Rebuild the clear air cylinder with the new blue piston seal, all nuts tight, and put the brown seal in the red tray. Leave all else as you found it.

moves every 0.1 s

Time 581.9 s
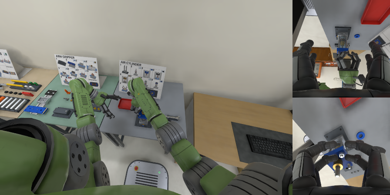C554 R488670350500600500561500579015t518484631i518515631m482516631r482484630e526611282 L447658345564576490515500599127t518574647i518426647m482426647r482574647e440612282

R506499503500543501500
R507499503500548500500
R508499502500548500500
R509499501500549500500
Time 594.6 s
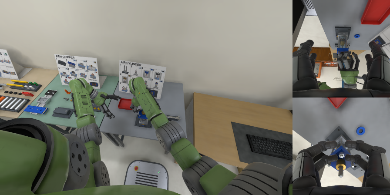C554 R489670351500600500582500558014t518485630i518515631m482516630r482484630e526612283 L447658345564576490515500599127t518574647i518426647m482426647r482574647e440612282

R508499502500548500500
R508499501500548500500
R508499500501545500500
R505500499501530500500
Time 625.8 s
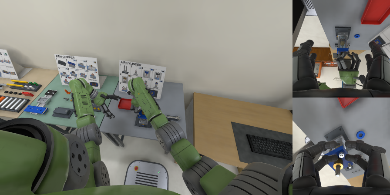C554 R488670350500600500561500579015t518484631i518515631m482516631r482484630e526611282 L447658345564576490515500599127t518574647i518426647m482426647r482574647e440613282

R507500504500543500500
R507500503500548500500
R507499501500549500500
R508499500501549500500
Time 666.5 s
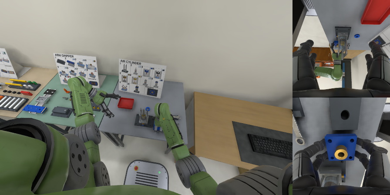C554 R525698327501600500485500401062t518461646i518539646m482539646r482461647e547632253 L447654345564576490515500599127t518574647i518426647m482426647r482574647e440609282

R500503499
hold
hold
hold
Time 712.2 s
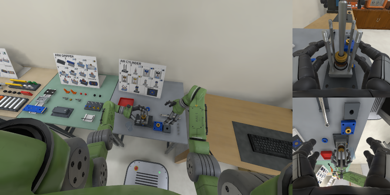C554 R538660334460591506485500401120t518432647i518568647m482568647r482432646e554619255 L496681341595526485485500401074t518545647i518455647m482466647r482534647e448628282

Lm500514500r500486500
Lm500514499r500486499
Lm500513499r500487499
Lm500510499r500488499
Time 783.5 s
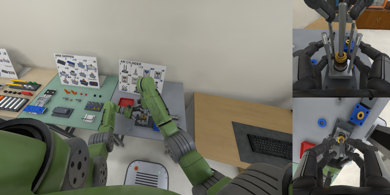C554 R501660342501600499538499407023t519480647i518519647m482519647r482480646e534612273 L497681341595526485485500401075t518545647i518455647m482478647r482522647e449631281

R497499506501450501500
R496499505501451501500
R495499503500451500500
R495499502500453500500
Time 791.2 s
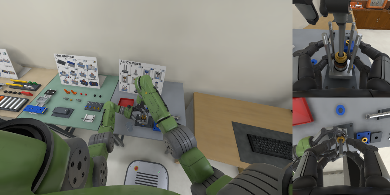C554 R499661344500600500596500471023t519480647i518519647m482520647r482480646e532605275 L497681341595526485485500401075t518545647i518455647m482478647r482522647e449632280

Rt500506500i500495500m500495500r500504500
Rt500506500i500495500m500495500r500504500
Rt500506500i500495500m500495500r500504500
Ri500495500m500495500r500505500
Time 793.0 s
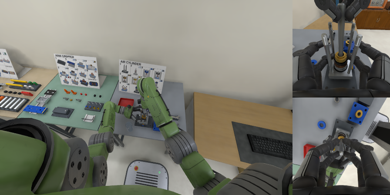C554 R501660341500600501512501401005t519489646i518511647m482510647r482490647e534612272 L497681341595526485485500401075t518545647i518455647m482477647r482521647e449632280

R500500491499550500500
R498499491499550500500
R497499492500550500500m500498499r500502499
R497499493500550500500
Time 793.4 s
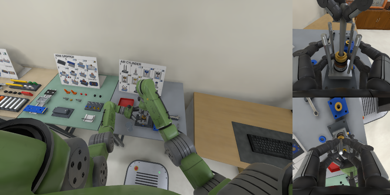C554 R501660338500600500444500417005t519489646i518511647m482508645r482491646e534616270 L497681340595526485485499401075t518545647i518455647m482478647r482522647e449632280

R496500493500550500500m500499500r500501499
R495500494499550500500m500500501
R494500496499550500500m500501501e497504502
R494499497500546500500r500501500
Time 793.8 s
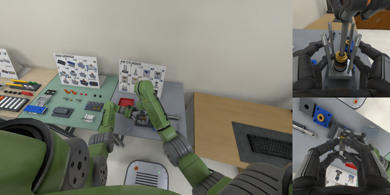C554 R498660336500600500403500475005t519489646i518511647m482509647r482491646e533619271 L497681340595526485485500401075t518545647i518455647m482479646r482523648e449632280

R496499497500529500500r500500499
R499499498500512501500r500499500 Lm500499501r500497498
Lr500495497
R501499499500500500500 Lm500498501
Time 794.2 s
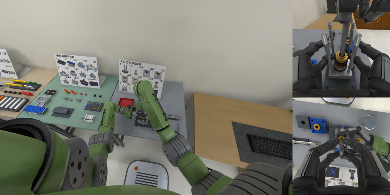C554 R497660336500600500400500502005t519489646i518511647m482510647r482490646e533620271 L497681341595526485485500401075t518545647i518455647m482478647r482524647e449632280

Rm500500499 Lm500500501r500491496
Rr500500501 Lm500501500r500489496
Lr500487496
Lm500502499r500487498
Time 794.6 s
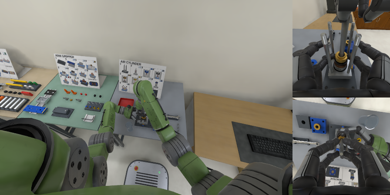C554 R497660336500600500400500502005t519489646i518511647m482511646r482489647e533620271 L497681340595526485485499401075t518545647i518455647m482477648r482522646e449632280

Rt500496501i500503500m500503500r500497500 Lm500503498r500488499
Rt500491501i500509500m500509500r500491500 Lm500504497r500489499
Rm500511500r500490499 Lm500505497r500489498
Rm500508500 Lm500508496
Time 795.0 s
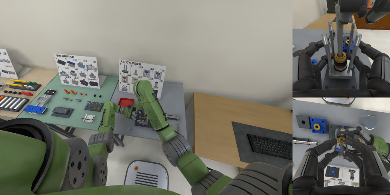C554 R497660336500600500400500501019t519482647i518517647m482518646r482482647e533620271 L497681341595526485485499401075t518545647i518455647m482476646r482520647e449632280

Rm500502501r500498500 Lm500511497r500492497
Rm500499500 Lm500513497r500493496
R501500499500496500500
R504500499500480500500m500499500
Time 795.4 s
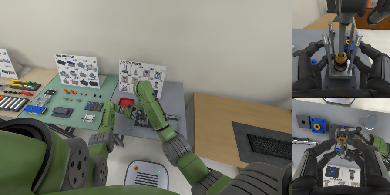C554 R497660336500600500400500500023t519481647i518520647m482520646r482480647e533620271 L497681341595526485485499401075t518545647i518455647m482478646r482522647e449632280

R507499500500462500500
R508499501500452500500
R507499502500450500500
R507499503501451500500
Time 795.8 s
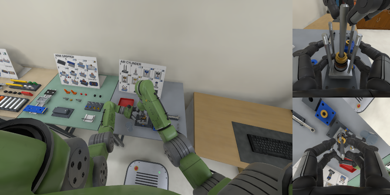C554 R500661336500600499419500442023t519481647i518520647m482520647r482480647e534617270 L497681341595526485485500401075t518545647i518455647m482479646r482523646e449632280

R506499504501451501500
R505499505500450500500
R504499506500450500500
R502499507500450500500
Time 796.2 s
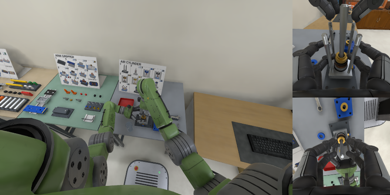C554 R502660339500600499476500403023t519481647i518520647m482520647r482480647e535614271 L497681341595526485485500401075t518545647i518455647m482479646r482523646e449632280

R501500506500450500500
R499499506501450500500
R498499506501450501500
R497499505501451500500
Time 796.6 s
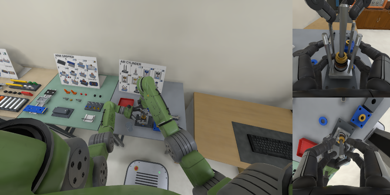C554 R501661342500600500546500411023t519481647i518520647m482520647r482480647e534610273 L497681341595526485485500401075t518545647i518455647m482479646r482523646e449632280

R496499504500451500500
R495499503500450500500
R494499503500453501500
R497499501501470501500
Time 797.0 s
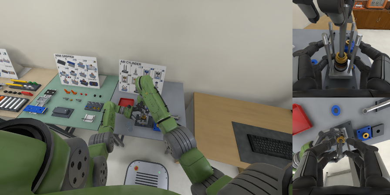C554 R499661344500600499592499462023t519481647i518520647m482520647r482480647e532606275 L497681341595526485485500401075t518545647i518455647m482479646r482523646e449632280

hold
R501499498
hold
R501499499500500500500t500504500i500497500m500497500r500503500
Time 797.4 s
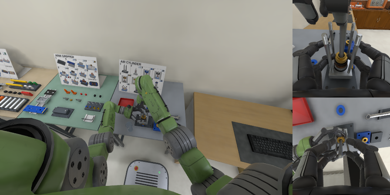C554 R498660344500600500596500471023t519481647i518520647m482520647r482480647e532606275 L497681341595526485485500401075t518545647i518455647m482479646r482522646e449632280

Rt500506500i500494500m500495500r500505500
Rt500506500m500495500r500505500
Rt500506500i500494500m500495500r500506500
Ri500495500m500495500r500506500
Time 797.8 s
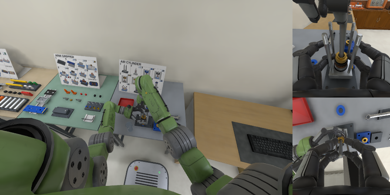C554 R499660345500600500596500471011t519487647i518514647m482515647r482485647e532606275 L497681341595526485485500401075t518545647i518455647m482479646r482523646e449632280

Rt500508497i500489496m500489496r500512496
Rt500515492i500478489m500478489r500522489
Rt500499500i500501500m500498500r500502499
hold
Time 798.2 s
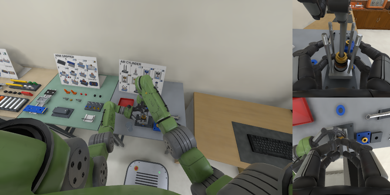C554 R499661344500600500596500471000t519494645i518506644m482511646r482489646e532606275 L497681341595526485485500401075t518545647i518455647m482479646r482523646e449632280

Rr500502500
R501499498500503500500
R503499497500520500500m500497500
R506500495500538500500m500497499r500504499
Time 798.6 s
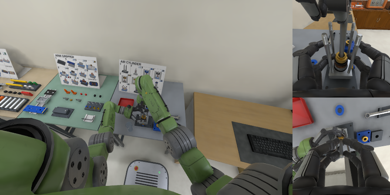C554 R499660344500600500592500461005t519490646i518510646m482512647r482487647e533606275 L497681341595526485485500401075t518545647i518455647m482479646r482523646e449632280

R507500494500548500500m500496499r500505499
R507500493500550500500 L501498499
R505500493500550500500
R504500492500550500500m500497499
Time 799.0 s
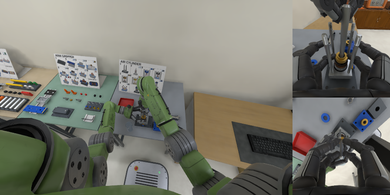C554 R501660342500600500545500411005t519490646i518511646m482511647r482489647e534611273 L497681341595526485485500401075t518545647i518455647m482479646r482523646e449632280

R502500491500549500500r500504498
R501500491499549500500
R500500491499550500500m500498499
R499499492500550500500 L502499498
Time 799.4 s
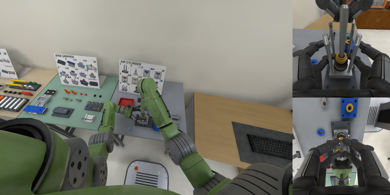C554 R502661339500600500476500403005t519490646i518511646m482510647r482492646e535615271 L497681341595526485485500401075t518545647i518455647m482479646r482523646e449632280

R498499492500550500500r500501500 Lm500499502r500497501
R496499492500550500500r500498501 Lm500499502r500496501
R495499494500550500500r500497501 Lr500496501
R494499495500550500500 Lm500503500r500495500
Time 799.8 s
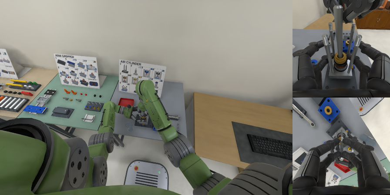C554 R500660336500600500418500443005t519490647i518511646m482509646r482491646e534619270 L497681341595526485485500401075t518545647i518455647m482475648r482521647e449632280

R494500497499550500500m500500499 L501499499m500507498
R494500497499546500500m500501500 Lm500510496r500498499
R496499498500530500500
hold
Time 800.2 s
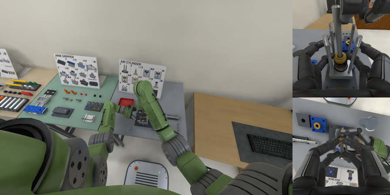C554 R497661335500600500400500500005t519490647i518511646m482510646r482490646e532622271 L497681341595526485485500401075t518545647i518455647m482476647r482521647e449632280

Lm500504499r500501499
Lm500506498r500501498
Rt500497500i500503500m500503500r500497500 Lm500508498
Rt500491500i500509500m500510500r500491500 Lm500511497
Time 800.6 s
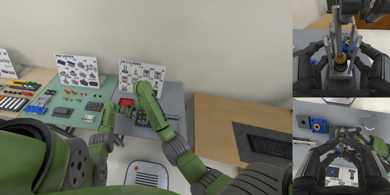C554 R497660335500600500400500501006t519489647i518511646m482511646r482489646e532622271 L497681341595526485485500401075t518545647i518455647m482476647r482522646e449632280

Rm500512500 Lm500514496r500500501
Rm500511500 Lm500515495
Rm500504500 Lm500513495r500496501
Rm500499500 Lm500510496r500491500
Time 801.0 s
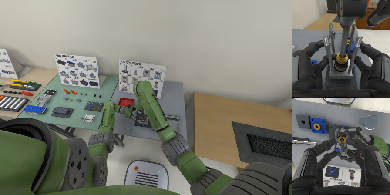C554 R497660336500600500400500501022t519481647i518519646m482523646r482481647e532622271 L497681341595526485485500401075t518545647i518455647m482481646r482525647e449632280

Lm500508497r500488499
Rm500497500 Lm500505498r500486497
Lm500503499r500484495
Lm500503500r500486495
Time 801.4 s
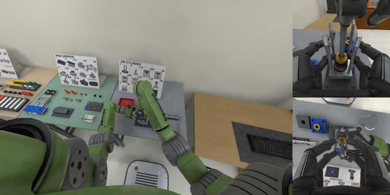C554 R497660336500600500400500501023t519481647i518519646m482520646r482481647e532622271 L497681341595526485485500401075t518545647i518455647m482478646r482522648e449632280

hold
hold
hold
hold
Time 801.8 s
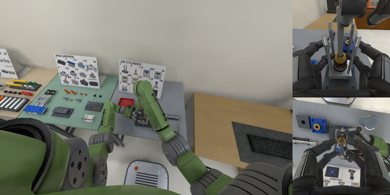C554 R497660336500600500400500501023t519481647i518519646m482519646r482481647e532622271 L497681341595526485485499401075t518545647i518455647m482476647r482520647e449632280

Lm500494500r500509500
Lm500489500r500511500
Lm500489500
Lm500495500r500508500
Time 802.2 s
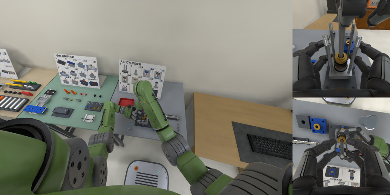C554 R497660336500600500400500501023t519481647i518519646m482519646r482481647e532622271 L497681341595526485485500401075t518545647i518455647m482468647r482529647e449632280

Lm500501500r500502500
Lm500504500r500499500
hold
Lm500502499
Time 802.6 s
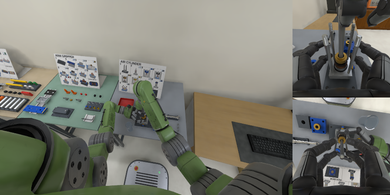C554 R497660336500600500400500501023t519481647i518519646m482519646r482481647e532622271 L497681341595526485485500401075t518545647i518455647m482470647r482530647e449632280

hold
hold
R504500500500480500500
R507499500500461500500
R509499501500451500500
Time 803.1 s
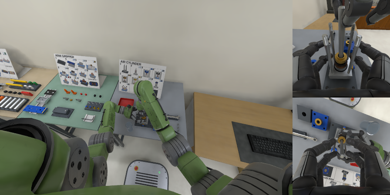C554 R498661336500600500403500475023t519481647i518520646m482519646r482481647e533621271 L497681341595526485485500401075t518545647i518455647m482470646r482530647e449632280

R509499502500450500500
R507499504500450500500
R505499504500450500500
R504499505500451500500
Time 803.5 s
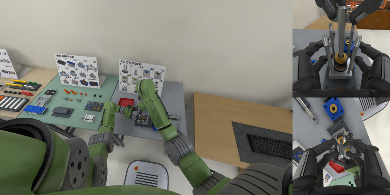C554 R501660337500600500437500423023t519481647i518520646m482519646r482481647e534617271 L497681341595526485485500401075t518545647i518455647m482470646r482530647e449632280

R504500506500450501500
R503500507501450501500
R502499506501451500500
R500499506501451500500
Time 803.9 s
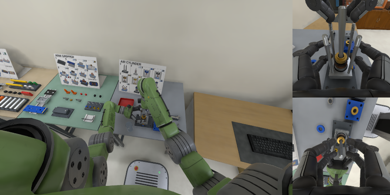C554 R502661340500600500503500400023t519481647i518520646m482519646r482481647e534614272 L497681341595526485485500401075t518545647i518455647m482470646r482530647e449632280

R498499506500450500500
R496499505500450500500
R495499504501450500500
R495499503501450501500
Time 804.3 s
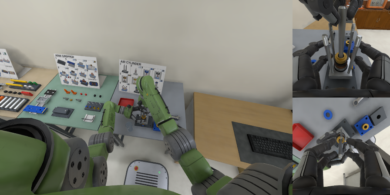C554 R500660343500600500574500433023t519481647i518520646m482519646r482481647e533609274 L497681341595526485485500401075t518545647i518455647m482470646r482530647e449632280

R495499502500454501500
R497499501500470500500
hold
hold
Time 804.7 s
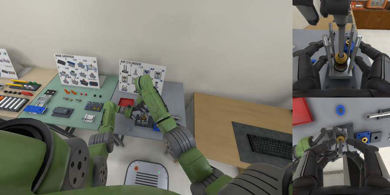C554 R499660344500600500596500472023t519481647i518520646m482519646r482481647e532607276 L497681341595526485485500401075t518545647i518455647m482470646r482530647e449632280

hold
L501501499
R500500499 L500502499
hold
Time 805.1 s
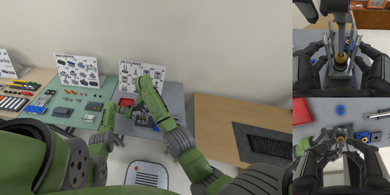C554 R499661345500600500596500471023t519481647i518520646m482519646r482481647e532607276 L497681341595526485485499401075t518545647i518455647m482470646r482530647e449632281

R500499499
hold
hold
Lm500508500r500491499
hold
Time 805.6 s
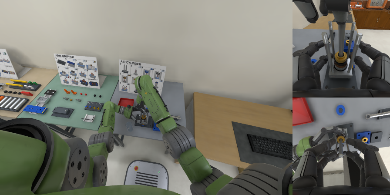C554 R498660345500600500596500471023t519481647i518520646m482519646r482481647e532607276 L497681341595526485485500401075t518545647i518455647m482474646r482526647e449632281

Lm500507500r500493500
Lr500497500
Lm500504500r500498500
Lm500506500r500496500
Lm500507500r500495500
Lm500508499r500494499
Lm500509498r500493498
Lm500509496r500492497
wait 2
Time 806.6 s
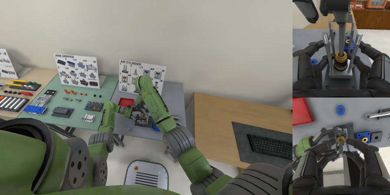C554 R498660344500600500596500471023t519481647i518520646m482519646r482481647e532607276 L497681341595526485485500401075t518545647i518455647m482478647r482522647e449632280

Rt500505500i500496500m500496500r500505500 L501499499
L501498499
Rt500505500i500496500m500496500r500505500
Rt500505500i500496500m500496500r500505500
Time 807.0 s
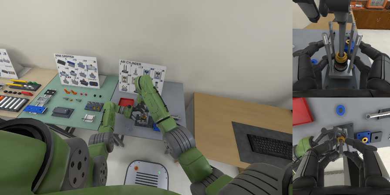C554 R498660344500600500596500471014t519486647i518516646m482516646r482485647e532607276 L497681341595526485485499401075t518545647i518455647m482479647r482522647e449632280

Ri500496500m500496500r500504500
R501499498500503500500i500496500m500496500
R504499497500520500500t500503499i500496499m500496499r500505498
R506500496500538500500t500510495i500486493m500485493r500516492
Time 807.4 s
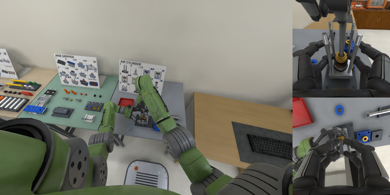C554 R498660344500600500594500467007t519489646i518512646m482513647r482487647e532608275 L497681341595526485485500401075t518545647i518455647m482479646r482522647e449632280

R507500495500548500500t500517491i500477487m500475486r500526485
R506499494500549500500i500479488m500475486r500526486
R505499493500549500500t500513493i500481490m500474486r500527486
R504499492500550500500t500515491i500479487m500471483r500529483
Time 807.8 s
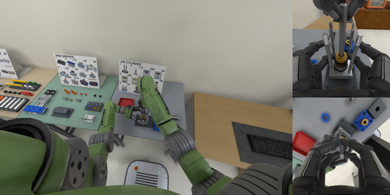C554 R501661342500600500546500411000t519495644i518505643m482512645r482490645e534612274 L497681341595526485485500401075t518545647i518455647m482479646r482522647e449632280

R503499491500550500500i500478487r500530483
R501499491500550500500i500479488m500471484r500529483
R500499491500550500500
R499499492500550500500i500478487m500470483r500530482
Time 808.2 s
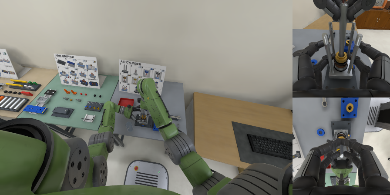C554 R501661339500600500476500403000t519495643i518505643m482511645r482490645e534617271 L497681341595526485485500401075t518545647i518455647m482479646r482522647e449632280

R497499492500550500500t499516491
R496498493499550500500m500470483
R495499494499550500500m500470483 L501498498
R494499495500549500500
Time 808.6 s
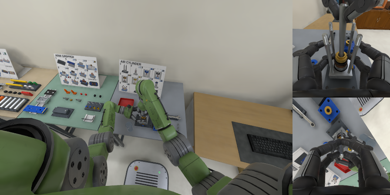C554 R500661337500600500418500443000t518495643i518505643m482511645r482490645e534620271 L497681341595526485485500401075t518545647i518455647m482479647r482522647e449632280

R494499496500550500500t500515491e497502500
R494499496500547500500e498498500
R497499497500530500500m500471483 L501499499
R499499498
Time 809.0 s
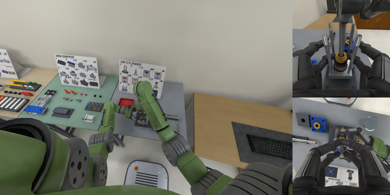C554 R497661336500600500400500497000t518495643i518505643m482511645r482490645e533621271 L497682340595526485485499401075t518545647i518455647m482478647r482522647e449632280

Rm500470483
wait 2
Rt500509495i500486493m500478489r500522489
Rt500496500i500501500m500495497r500505497
Rt500487503i500513504m500506501r500492501
